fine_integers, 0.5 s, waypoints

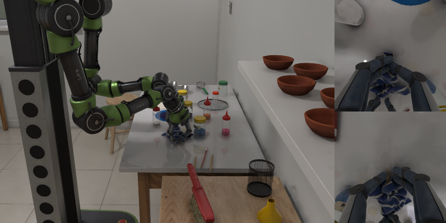R 454 74 24, 0 0 -100, -95 -32 0, 12, tips 0 -15 145, 12 14 147, -12 14 146. L 428 217 28, 0 0 -100, 97 26 0, 0, tips 0 2 141, 12 -3 143, -12 -7 145. Base. Camera 507 -1347 728, -7 93 -37, 100 7 -1
45407,7360,2427,25539,-18238,-32,1207,0,-1534,14542,1152,1385,14657,-1151,1382,14641,42792,21684,2847,-19097,-24928,1,0,0,217,14103,1151,-256,14314,-1152,-698,14514,0,0,0

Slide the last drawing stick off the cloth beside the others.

45441,9548,3012,25613,-18123,-40,1276,0,-1612,14528,1151,1484,14663,-1151,1420,14654,42583,23483,2924,-18527,-25349,0,0,0,-997,13462,1151,663,13874,-1151,774,13804,3,-15,1
